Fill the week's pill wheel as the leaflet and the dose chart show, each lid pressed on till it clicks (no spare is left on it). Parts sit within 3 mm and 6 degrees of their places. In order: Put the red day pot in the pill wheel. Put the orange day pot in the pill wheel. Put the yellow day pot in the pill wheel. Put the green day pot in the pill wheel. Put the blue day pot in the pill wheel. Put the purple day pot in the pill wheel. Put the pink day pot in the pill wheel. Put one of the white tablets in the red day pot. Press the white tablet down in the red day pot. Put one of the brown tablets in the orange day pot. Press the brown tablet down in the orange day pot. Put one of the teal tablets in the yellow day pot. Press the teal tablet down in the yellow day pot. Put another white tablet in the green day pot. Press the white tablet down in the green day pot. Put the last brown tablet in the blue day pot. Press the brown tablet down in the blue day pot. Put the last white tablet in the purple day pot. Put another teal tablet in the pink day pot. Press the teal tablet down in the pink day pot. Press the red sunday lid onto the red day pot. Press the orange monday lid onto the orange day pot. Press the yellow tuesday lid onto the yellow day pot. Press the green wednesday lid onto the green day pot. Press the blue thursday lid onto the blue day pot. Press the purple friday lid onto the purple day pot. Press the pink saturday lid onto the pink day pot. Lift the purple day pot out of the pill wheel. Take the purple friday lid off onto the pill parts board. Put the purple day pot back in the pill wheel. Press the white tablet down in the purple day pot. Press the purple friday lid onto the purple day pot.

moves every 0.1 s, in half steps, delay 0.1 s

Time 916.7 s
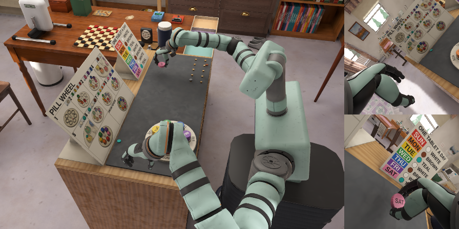C546 R487699542500600500409500541034t513515604i518562605m503562606e580672545 L477664363500600500596500471045t513489605i518431606m503432605e536647297

R519478400498470500500t501514497
R518488393498468500500t501511498i499493499m501496499
R518494391498468500500t501510498i499494499
R520498392498468500500e471516491
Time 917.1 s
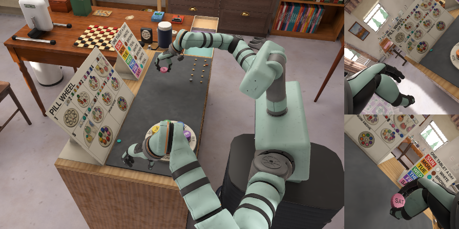C546 R491694521500600501402499521033t513516605i518561605m503562605e580670545 L477664363500600500596500471045t513489605i518431606m503432605e536647297

R521498390498468500500t501509499
R521498390498468500500
R521498390498468500500
R519498389498468500500
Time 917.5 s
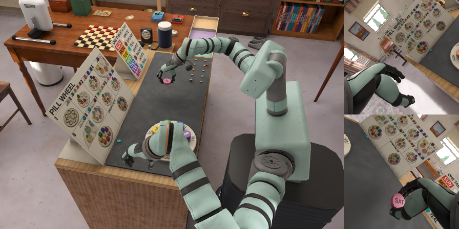C546 R495694498500600501400500497034t513516605i518562605m503562606e574673543 L477664363500600500596500471045t513489605i518431606m503432605e536647297

R519496389498466500500
R521496390500466500500i500495499m500497499
R520498392500468500500e433516461
R520498392498468500500t500509498e431518454
